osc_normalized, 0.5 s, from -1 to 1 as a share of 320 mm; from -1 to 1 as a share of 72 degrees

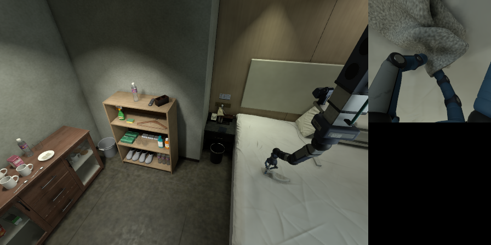R 352 50 49, -1 0 -100, 54 84 0, 16, tips 0 -16 147, 114 0 129, 0 16 147, -114 0 129. Base. Camera -953 763 1529, 79 14 -60, 17 -99 0

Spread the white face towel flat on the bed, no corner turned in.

[0.000, 0.000, 0.000, 0.000, 0.000, 0.000, 1.00, 0.000, 0.029, -0.001, 0.000, 0.000, 0.000, 0.000, -0.028, 0.001, 0.000, 0.000, 0.000, 0.000, 0.000, 0.000]
